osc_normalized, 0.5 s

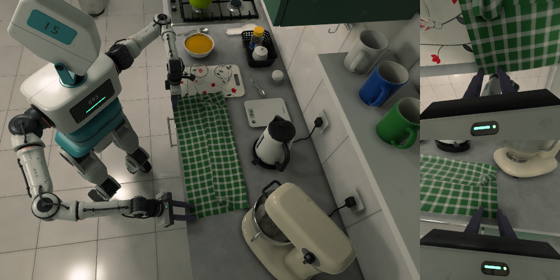R 682 -50 18, 54 54 -64, 71 -71 0, 40. L 244 351 14, -5 -5 -100, 74 -67 0, 40. Camera 898 -325 1237, -26 43 -86, 80 59 5

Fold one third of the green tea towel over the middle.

[-0.015, 0.013, -0.001, -0.004, -0.001, 0.001, 0.53, 0.014, -0.008, -0.005, -0.005, 0.005, 0.000, 0.53]
